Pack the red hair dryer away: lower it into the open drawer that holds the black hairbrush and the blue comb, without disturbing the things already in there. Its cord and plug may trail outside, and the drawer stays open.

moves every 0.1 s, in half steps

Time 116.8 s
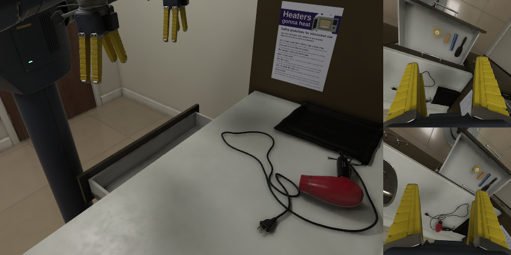C534 R444572421500600500525500597110e408524343 L484576511500600500524500597110e477529596

hold
hold
R502500502502500500500
R504502508504502502500
R506504512508504502500e502506500
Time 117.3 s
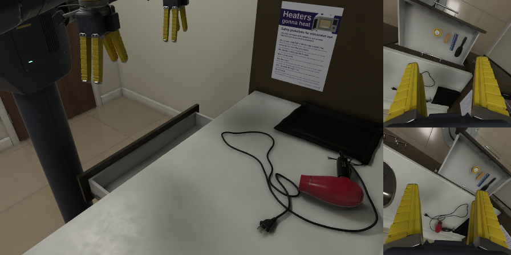C534 R444572422499600502525498597110e409525343 L484576511500600500524500597110e477529596

R510504518512504504500
R512504520516506504500e504512500
R517506526518506506500e504512498
R519506532522508505500e506516500
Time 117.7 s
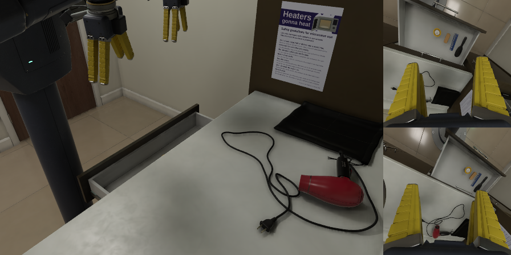C534 R447573427496599514530488595110e409527343 L484576511500600500524500597110e477529596

R521504538526512507500e506522498
R525502539528514507500e506526498
R531500543532516509500e506528498
R537498547536520509500e506532498
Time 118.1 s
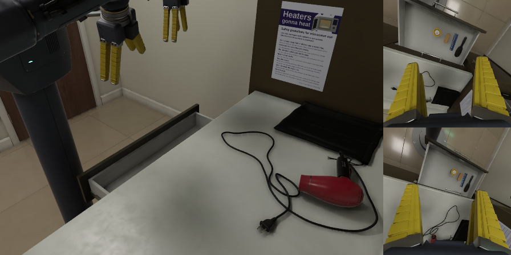C534 R453573436492593536542470586110e411532343 L484576511500600500524500597110e477529596

R541494547538522511500e506534498
R547488547542526513500e506536498
R557482547544530515500e506540498
R567478542546534515500e506542500
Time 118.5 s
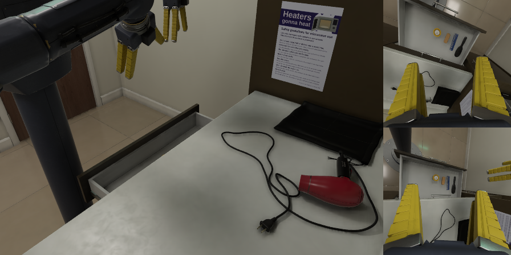C534 R464570447493577564561453563110e413539344 L484576511500600500524500597110e477529596

R575476538550538517500e504544498
R585472528552542519500e504546498
R596470516553544523500e504548500
R610470501553548525500e504550500
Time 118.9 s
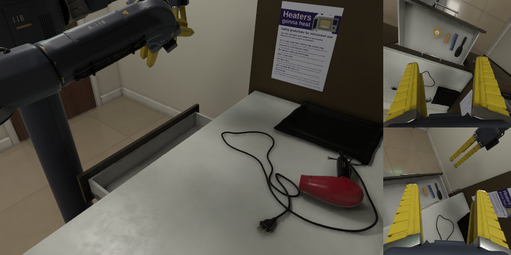C534 R484564452507548588583449521110e415548344 L484576511500600500524500597110e477529596

R620474485555554525500e500552500
R627480467555556527500e498554500
R631490447555558529500e498554502
R630500433553560529500e498550502
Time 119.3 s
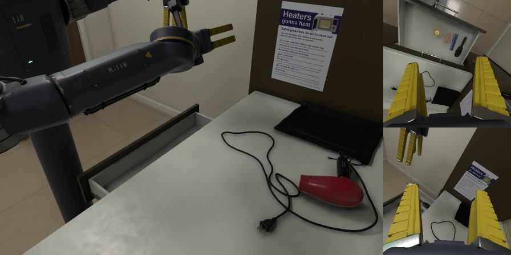C534 R512560444538517591590471468110e416558345 L484576511500600500524500597110e477529596

R626510425549558525500e500546504
R616520427543556521500
R602528435534554517500e508532512
R589532444526550513500
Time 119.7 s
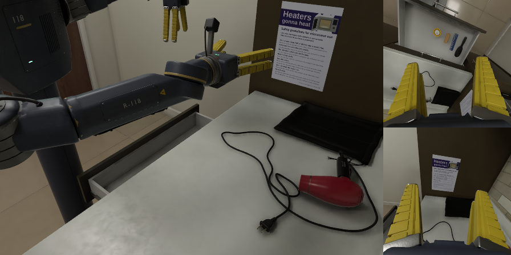C534 R536564429569501572572498431110e417566347 L484576511500600500524500597110e477529596

R577538450518546512500
R569544454512544512500
R561548455508544512500e518502518
R553556455506544514500
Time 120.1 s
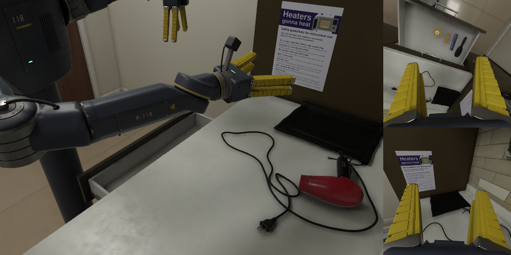C534 R550574419588503547547511412110e421569351 L484576511500600500524500597110e477529596

R545564451502544518500e516506518
R535564449500542518500
R525570453498538520500
R519570454496536520500e514504518
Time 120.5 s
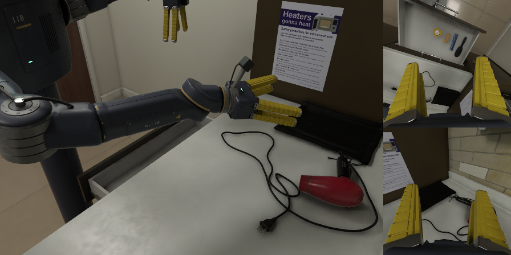C534 R558589408597515520518516403110e424570355 L484576511500600500524500597110e477529596

R511568456494534520500
R503566460492530520500
R499562462492528520500
R495558464492526520500e512506516
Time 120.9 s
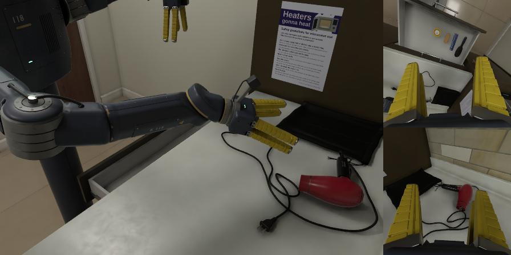C534 R558603399595530498494513401110e427571359 L484576511500600500524500597110e477529596

R491554468492524518500
R487550472492522518500
R487542476494518516500
R488536480494516514500
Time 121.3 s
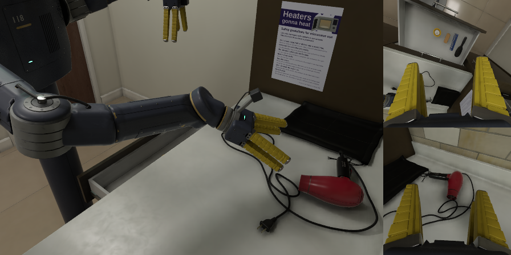C534 R556613393590541483478506403110e429573361 L484576511500600500524500597110e477529596

R488532482494514512500
R488526486494510510500
R490518488496508508500
R494512492496506506500
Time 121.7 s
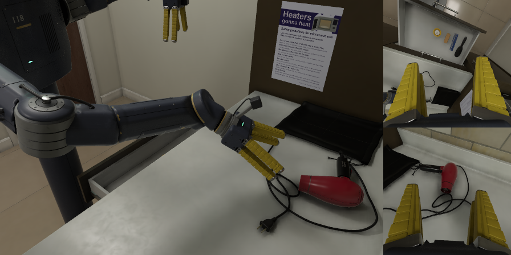C534 R553618390585546475471501404110e430574363 L484576511500600500524500597110e477529596

R498508494498504504500
hold
hold
hold
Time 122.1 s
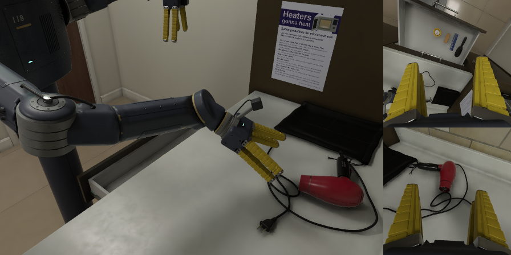C534 R553619390584547474470500405110e430574363 L484576511500600500524500597110e477529596

R504504500
R510510496500500500497
R516516494
R522518493500500500494
